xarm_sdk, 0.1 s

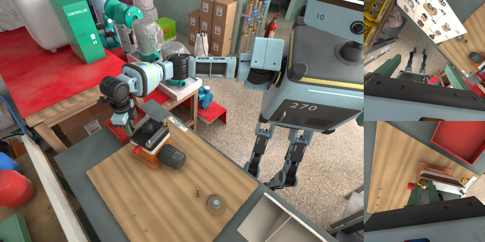R 378 -709 187, 0 0 -100, -99 -16 0, 17. L 431 -21 479, 0 0 -100, 0 -100 0, 110. Base. Camera 782 -348 772, -64 -22 -74, -28 96 -3
right.set_servo_cartesian([377.9, -709.0, 186.7, -179.8, 0.1, -80.7])
right.set_gripper_position(135)
left.set_servo_cartesian([431.4, -20.8, 479.3, 179.9, 0.0, 0.1])
left.set_gripper_position(850)
base.move(0.0, 0.0, 0.0)

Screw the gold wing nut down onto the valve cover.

right.set_servo_cartesian([378.2, -707.8, 186.7, -179.6, 0.6, -82.9])
right.set_gripper_position(0)
left.set_servo_cartesian([431.6, -20.3, 479.2, 179.9, 0.0, 0.1])
base.move(0.1, 0.0, 0.0)
